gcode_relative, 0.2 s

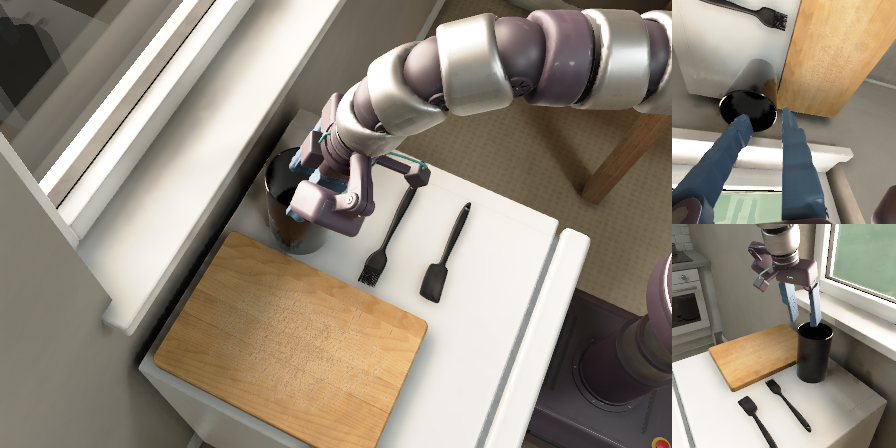R 735 327 205, 30 13 -95, -41 91 -1, 55. Camera 548 704 1039, 14 -41 -90, -90 -43 5

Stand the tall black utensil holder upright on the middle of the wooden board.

G91 G1 X2.0 Y0.5 Z-15.2
